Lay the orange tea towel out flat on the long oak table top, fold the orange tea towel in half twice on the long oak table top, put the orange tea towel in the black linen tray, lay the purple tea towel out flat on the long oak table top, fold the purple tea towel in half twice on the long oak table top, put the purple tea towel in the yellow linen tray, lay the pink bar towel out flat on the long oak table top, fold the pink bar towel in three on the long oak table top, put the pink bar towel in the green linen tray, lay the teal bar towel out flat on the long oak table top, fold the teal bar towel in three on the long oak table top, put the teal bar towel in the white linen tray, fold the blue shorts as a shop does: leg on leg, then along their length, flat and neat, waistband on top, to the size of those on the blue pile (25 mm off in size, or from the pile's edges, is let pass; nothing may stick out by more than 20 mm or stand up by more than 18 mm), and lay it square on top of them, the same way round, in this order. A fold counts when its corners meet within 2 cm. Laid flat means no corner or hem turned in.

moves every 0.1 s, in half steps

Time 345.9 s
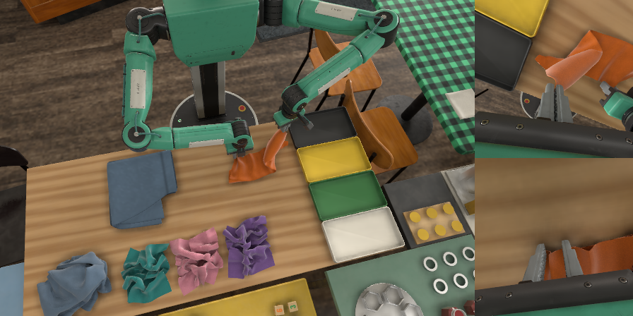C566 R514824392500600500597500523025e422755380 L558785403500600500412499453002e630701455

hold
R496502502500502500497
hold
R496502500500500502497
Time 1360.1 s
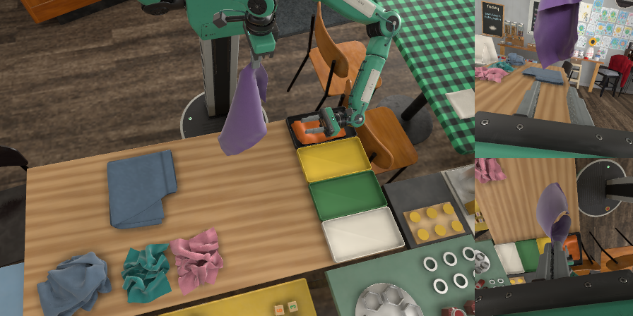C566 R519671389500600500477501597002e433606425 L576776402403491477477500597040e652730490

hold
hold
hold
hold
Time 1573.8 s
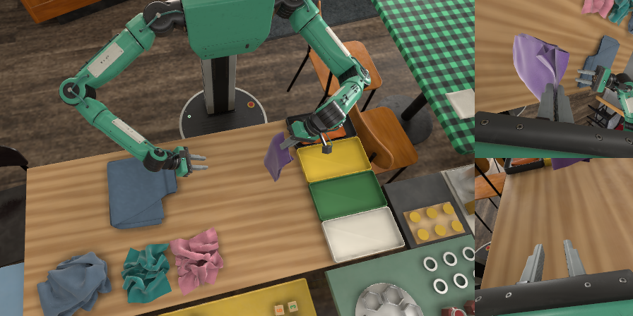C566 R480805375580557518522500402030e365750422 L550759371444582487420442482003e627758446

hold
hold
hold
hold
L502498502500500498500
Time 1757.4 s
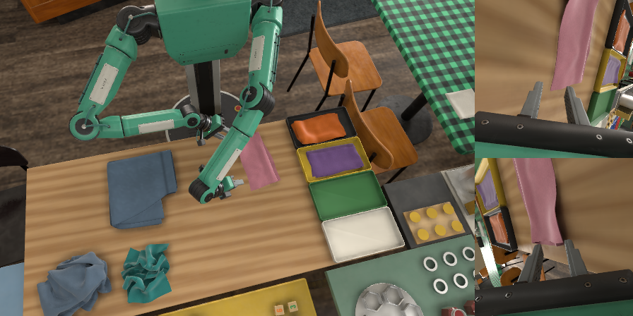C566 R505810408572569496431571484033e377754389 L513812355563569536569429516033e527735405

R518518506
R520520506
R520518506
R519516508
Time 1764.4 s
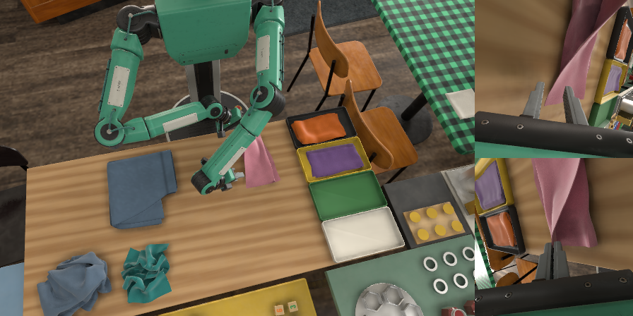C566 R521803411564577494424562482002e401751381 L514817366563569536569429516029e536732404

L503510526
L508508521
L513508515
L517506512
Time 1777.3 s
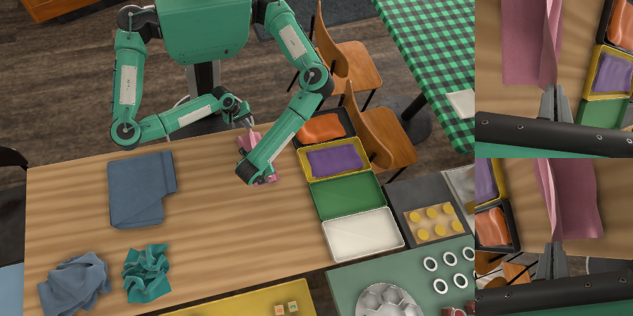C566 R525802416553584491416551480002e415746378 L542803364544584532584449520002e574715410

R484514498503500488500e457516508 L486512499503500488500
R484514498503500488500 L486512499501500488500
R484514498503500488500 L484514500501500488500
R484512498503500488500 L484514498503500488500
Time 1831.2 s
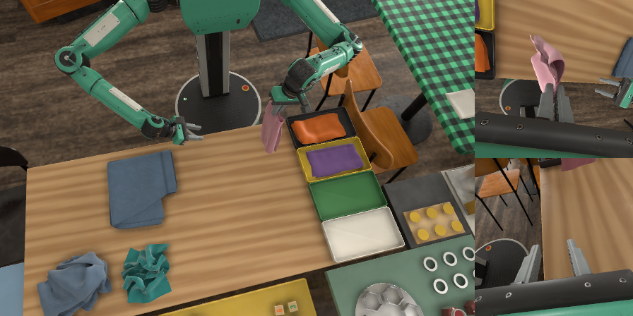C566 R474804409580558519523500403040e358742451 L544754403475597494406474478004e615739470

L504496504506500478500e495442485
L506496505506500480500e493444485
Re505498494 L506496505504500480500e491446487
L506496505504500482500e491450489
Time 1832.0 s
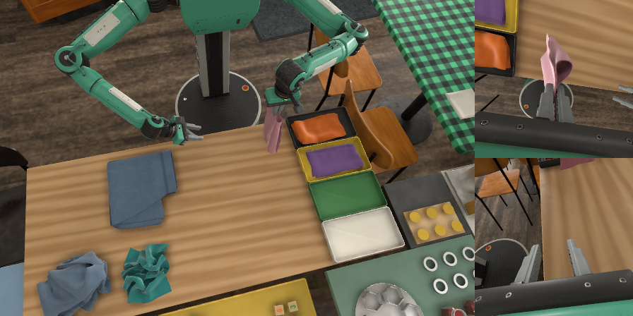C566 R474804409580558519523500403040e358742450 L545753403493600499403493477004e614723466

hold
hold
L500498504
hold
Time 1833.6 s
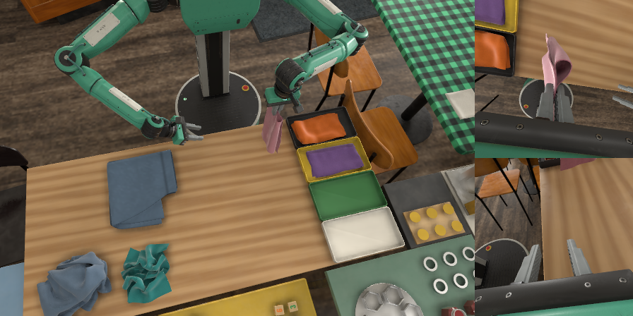C566 R474804409580558519523500403040e358742450 L545753403493600499403493477004e614723466

hold
hold
L489498513
L476498524
L469498527
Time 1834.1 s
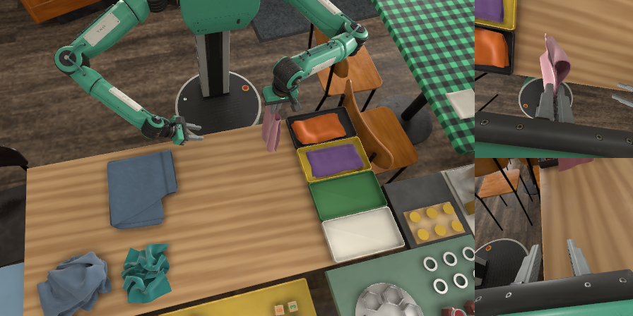C566 R474804409580558519523500403040e358742450 L543753405493600498403493477004e613723466

L467498527
L467498525
L469498525
L469498527e493482493
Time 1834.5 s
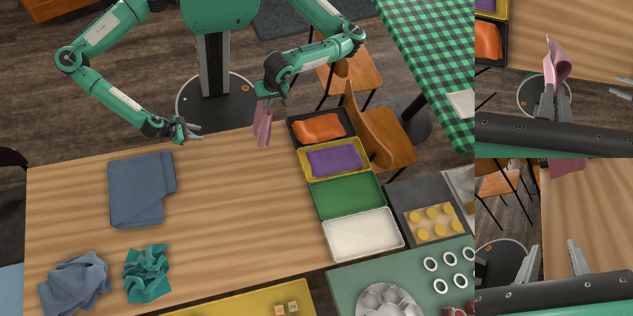C566 R474804409580558519523500403040e358742450 L536753410493600498403493477004e611724464

L467500527e494470495
L467498527e491478493
L471498525
L484500517
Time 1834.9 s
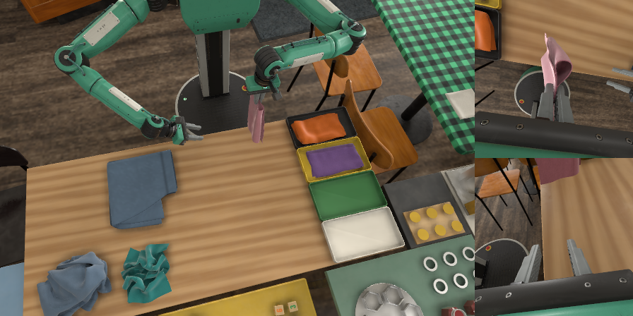C566 R474804409580558519523500403040e359741450 L528753416494600498403493477004e610719463

hold
L502498502
hold
hold
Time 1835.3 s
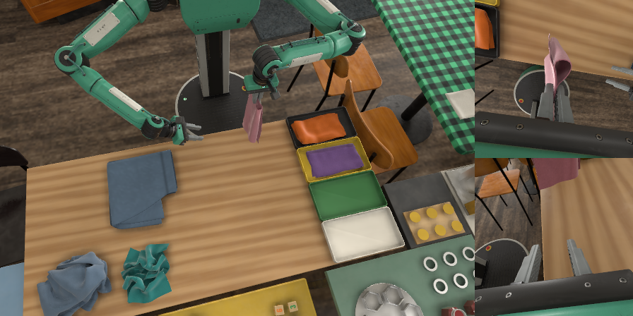C566 R474804409580558519523500403040e359741450 L528754416493600499403493477004e609719463

hold
hold
hold
B505501500
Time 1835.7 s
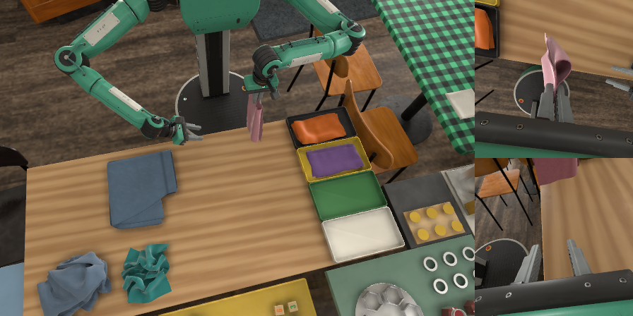C566 R474804409580558519523500403040e359741450 L528754416493600499403493477004e609719463

B512504500
B520507500
B527509500
B535511501
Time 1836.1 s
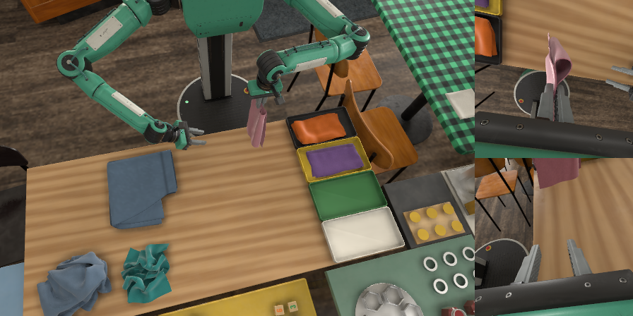C566 R478804402580558519523500403040e363741443 L532753409493600498403493477004e614720456

B541513501
B546515500
B551516500
B554517501
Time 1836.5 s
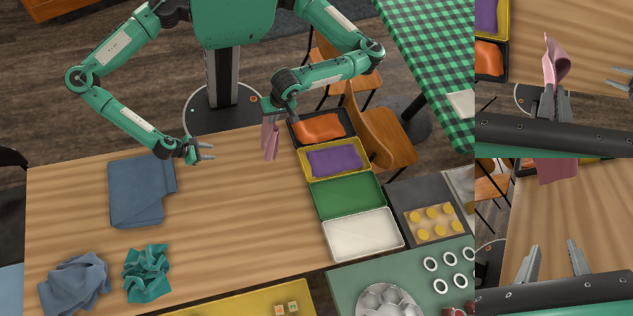C566 R489804385580558519523500403040e374741426 L543754392493600499403493477004e624720439

B557518501
B557518500
B557518500
B556518501
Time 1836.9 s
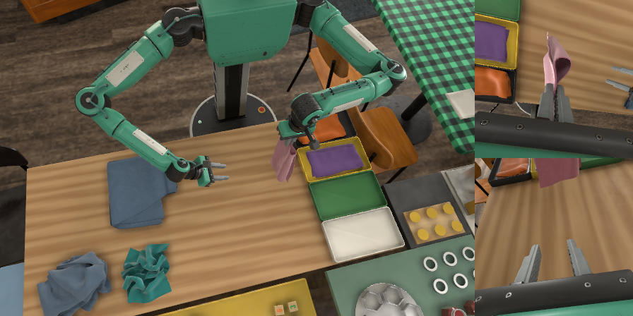C566 R502804362579558519523500403040e387741403 L556754369493600499403493477004e637719417

B554517501
B550516501
B545514500
B540513500
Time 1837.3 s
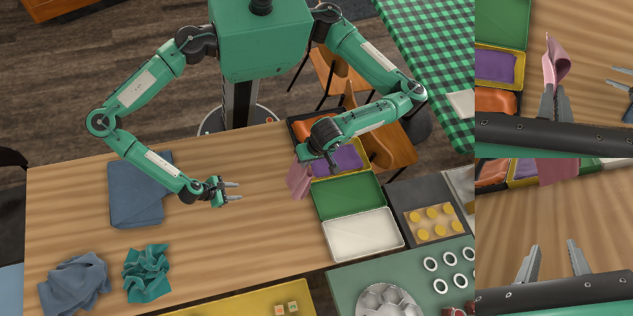C566 R514804343579558519524500403040e398741384 L568754350493600499403493476004e649719398

B533511501
B526508501
B518505500
B511503500
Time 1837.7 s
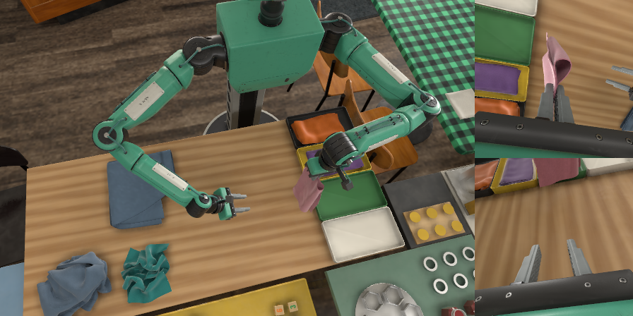C566 R521804332579558519524500403040e405741373 L575754339493600499403493476004e656719387

hold
hold
hold
hold
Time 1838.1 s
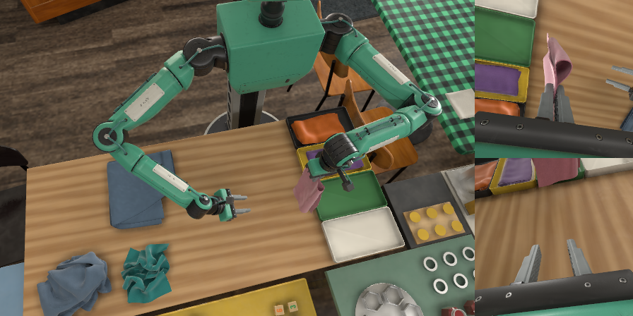C566 R521804332579558519524500403040e405741372 L575753339493600498403493476004e656719386

hold
hold
hold
hold
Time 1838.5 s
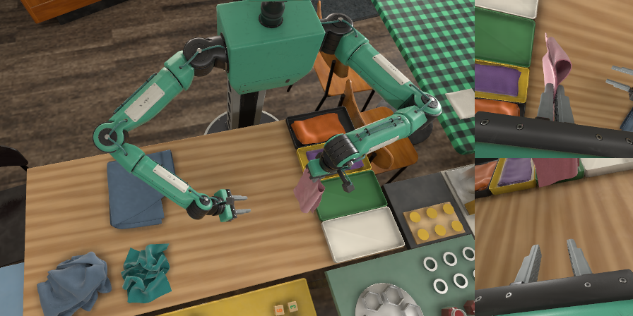C566 R521804331579558519524500403040e406741372 L575754339493600499403493476004e656719386

hold
hold
hold
hold
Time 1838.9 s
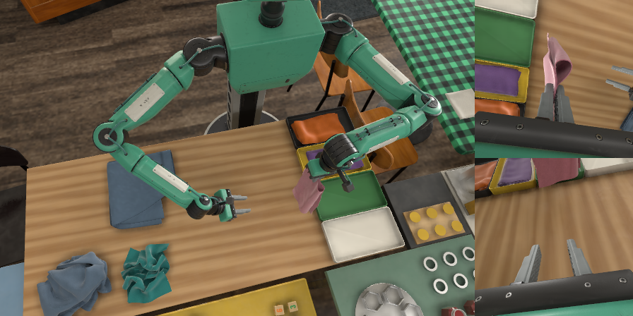C566 R521804332579558519524500403040e405741372 L575754339493600499403493476004e656719386

hold
hold
hold
hold
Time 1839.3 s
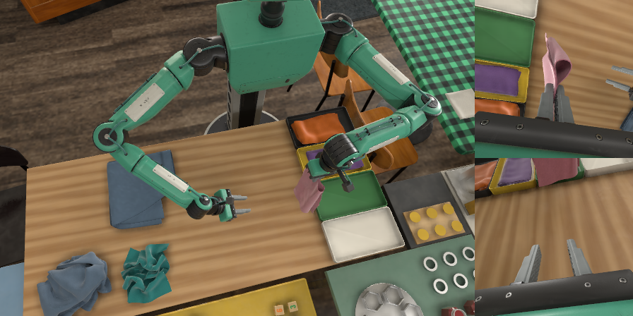C566 R521804332579558519524500403040e405741372 L575754339493600499403493476004e656719386

hold
hold
hold
hold
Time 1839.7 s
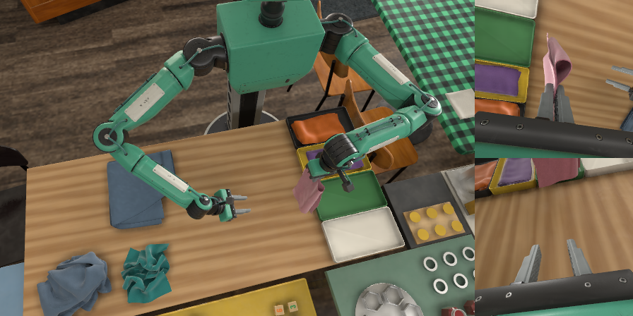C566 R521804332579558519524500403040e405741372 L575754339493600499403493476004e656719386

hold
hold
hold
hold
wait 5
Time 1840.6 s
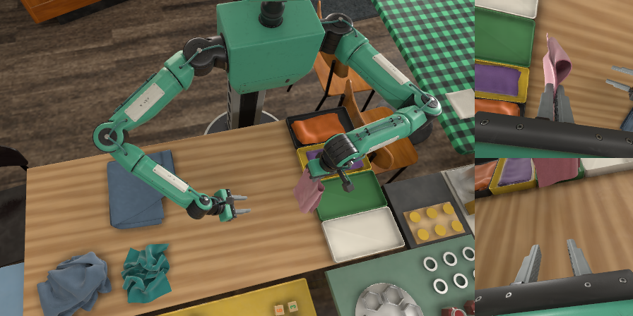C566 R521804332579558519524500403040e405741372 L575754339493600499403493476004e656719386

L510506499497500506500
L518512498497500512500
L524516496496500516500
L524516496496500516500
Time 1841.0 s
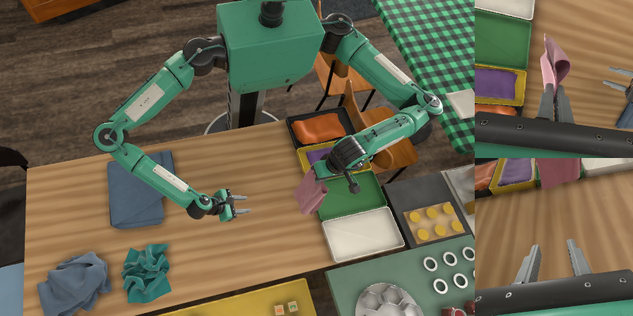C566 R521804332579558519524500403040e405741372 L578756338485599496404484476004e661723390

L522514496496502516500
L520514496494502516500
L518516500494500516500
L516518504496500516500
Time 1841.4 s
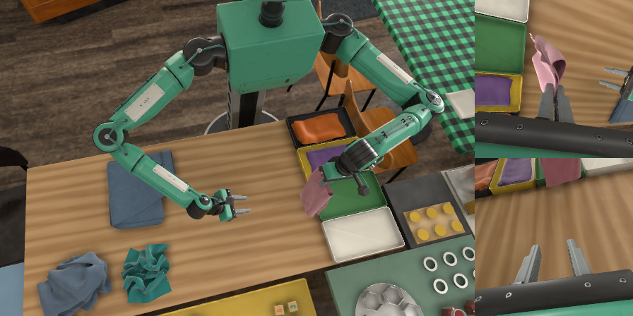C566 R521804332579558519524500403040e405741372 L582760337474596493406473478004e667729396

L514516505496500516500
L514518505496500516500
L513518507496500516500
L515516508496500516500
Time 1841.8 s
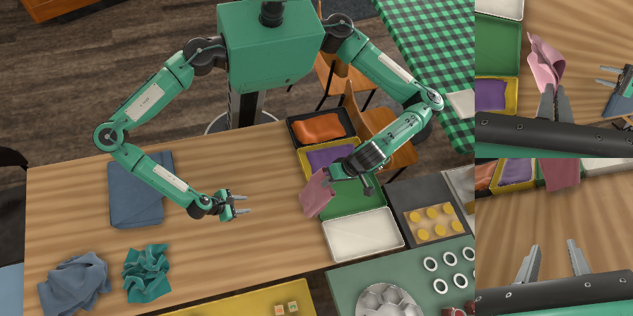C566 R521804332579558519524500403040e405741372 L585764337463592491410462479004e672735402

L521516508497500514500
L527516509497500510500
L529514509497500510500
L529514509497500510500
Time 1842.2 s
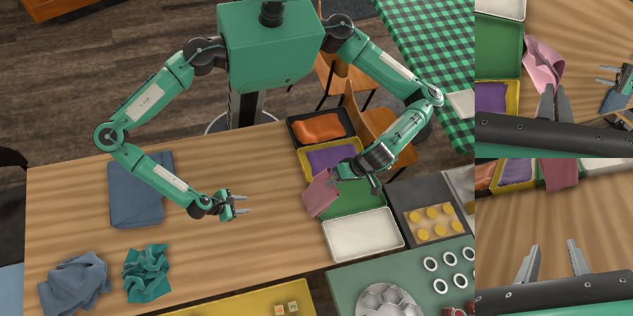C566 R521804332579558519524500403040e405741372 L591768339455589489414454480004e677739410

L531512509497500510500
L533512509497500508500
L531514509499500508500
L529514509499500510500
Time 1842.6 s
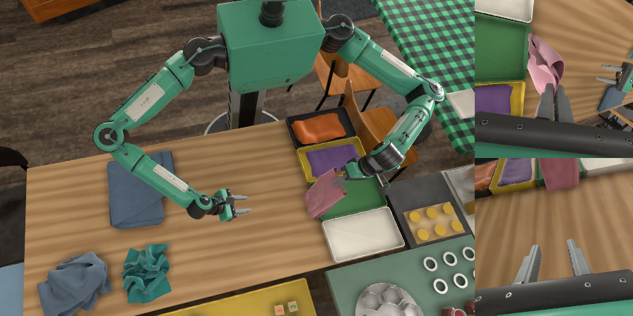C566 R521804332579558519524500403040e405741372 L597771340450586488417449480004e682742417

L531514509497500510500e519506534
L531514509497500510500
L529516509497500508500
L525518509499500506500
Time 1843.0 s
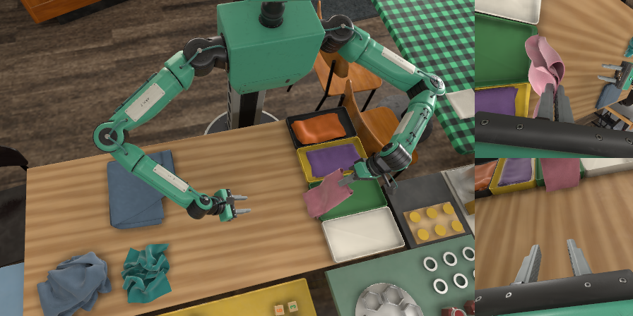C566 R521804332579558519524500403040e405741372 L604775342445582487420443481004e685744425

L523518506500500504500
L525520507500500504500
L525520509498500504500
L523518510498500504500
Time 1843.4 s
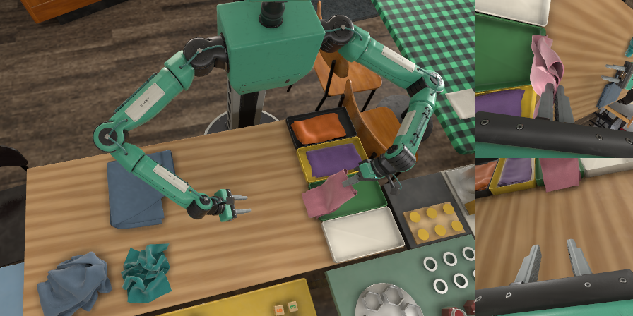C566 R521804332579558519524500403040e405741372 L609779343442580486422441482004e687746430

L523518510500500504500
L523518508499500506500
L525520507497500506500
L525520507498500504500
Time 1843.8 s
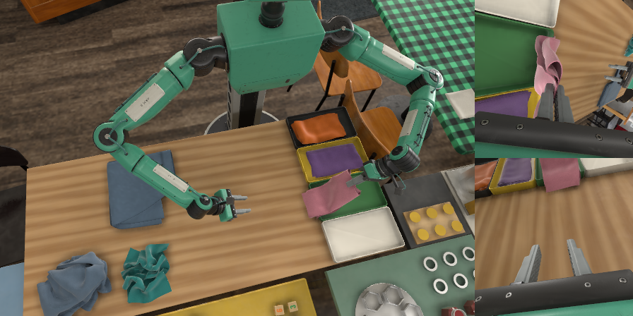C566 R521804332579558519524500403040e405741372 L615784344439578485424438482004e689747435

L523522508500500504500
L523520508500500504500
L523522508500500504500
L523520506
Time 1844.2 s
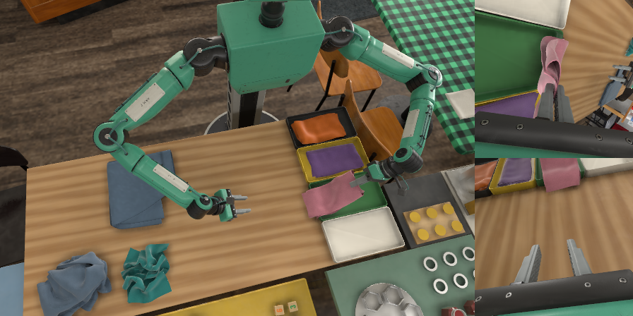C566 R521804332579558519524500403040e405741372 L620789345437576485426436482004e690749439

L523522506500498502500
L523522506
L523522508500498502500e503498512
L525522511
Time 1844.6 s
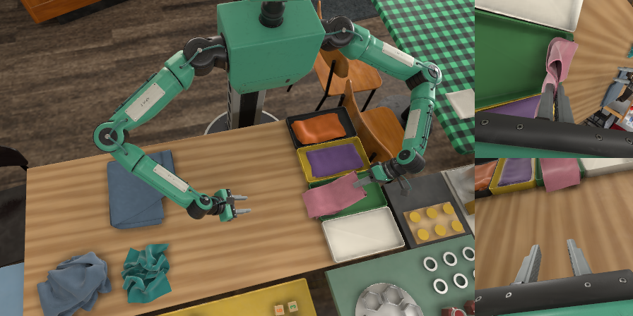C566 R521804332579558519524500403040e405741372 L625794346436576485427435481004e691749443

L525522511500500502500
L523522508
L521522508
L521522508500498502500
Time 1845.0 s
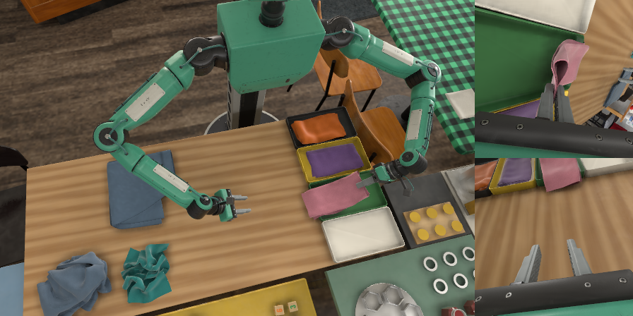C566 R521804332579558519524500403040e406741372 L630799348436575485427434481004e691750446

L521520508
L523520508
L523520506500500502500
L523518506
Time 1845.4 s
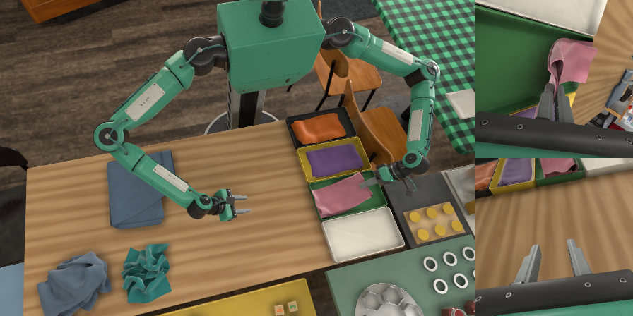C566 R521804332579558519524500403040e406741372 L635804349435574484429433481004e691751448

L525518509502498502500
L527518511
L527520511500498502500
L525520509
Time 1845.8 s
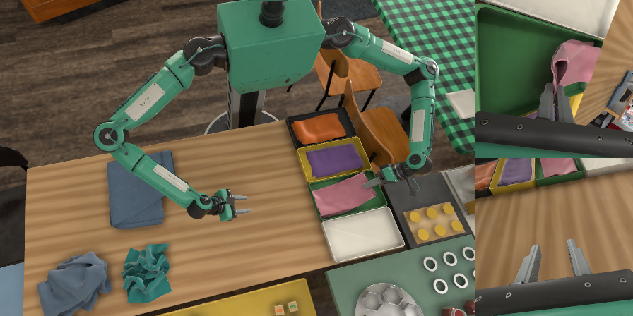C566 R521804332579558519524500403040e406741372 L641808351434573484430432479004e692751450

L523518506500500502500
L525518509500500502500
L525518509500498502500
L525516509500498502500
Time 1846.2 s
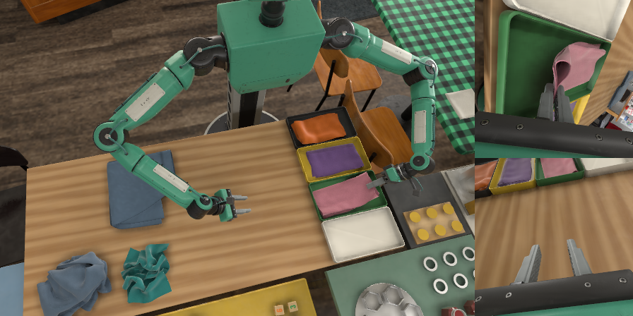C566 R521804332579558519524500403040e406741372 L647812352433572484431431479004e692753452

L520514506500500504500
L518516506502500504500e492522499
L514516503502498504500e484546502
L516518504500498504500e473566507
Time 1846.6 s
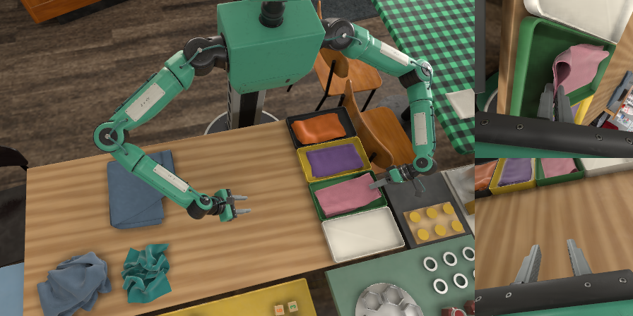C566 R521804332579558519524500403040e406741372 L650816353431570484433429478004e690757453

L516518504500500504500e463578506
L517518508500498504500e461576506
L509512507e474550503
L502504504500498502500
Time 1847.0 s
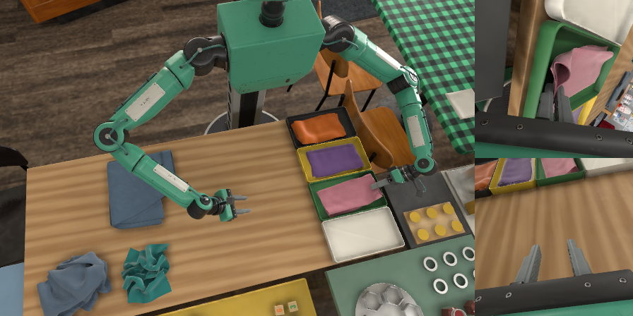C566 R521804332579558519524500403040e406741372 L653820354429568483435427478004e683771456

hold
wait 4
L498498500
hold
hold
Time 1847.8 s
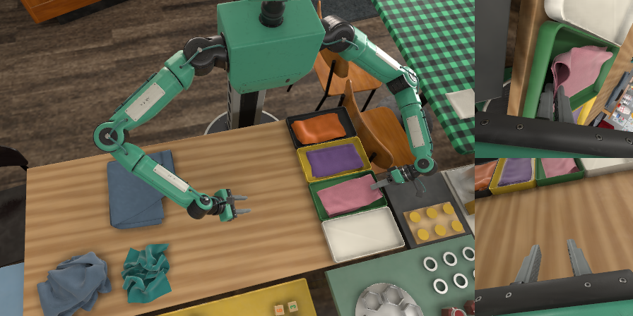C566 R521804332579558519524500403040e406741372 L653820353429568483436427477004e683772456

hold
L498492502
L498488502500500498500
L498486500
L498488500502500498500
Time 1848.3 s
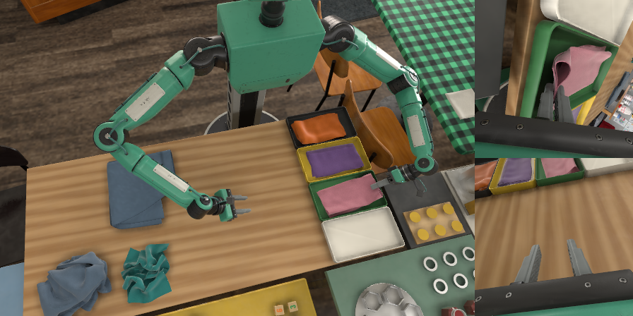C566 R521804332579558519524500403040e406741372 L653818353430569483435428477004e684771456

L500492502
hold
hold
hold
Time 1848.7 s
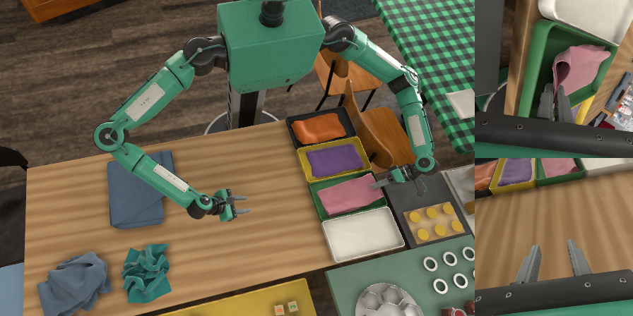C566 R521804332579558519524500403040e406741372 L653817353430569483435428477004e684770455

L500498502498500500515
L500498502498500500509
hold
hold
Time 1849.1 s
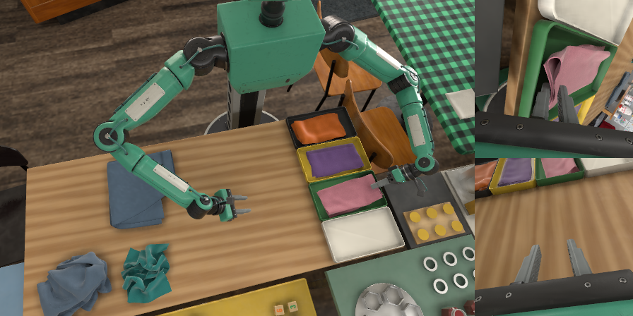C566 R521804332579558519524500403040e406741372 L653817353430569483434428477013e684770456

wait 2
L506492503
L512486505
L518482506
L518482506
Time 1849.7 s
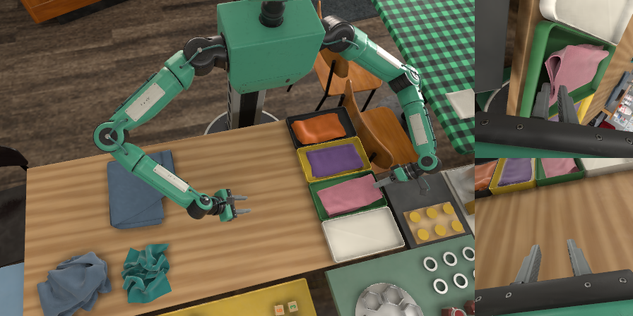C566 R521804332579558519524500403040e406741372 L655815354430569483434428477013e685769456

L514482505502500496500
L512482505503500494500
L510482505501500494500
L512482505501500494500
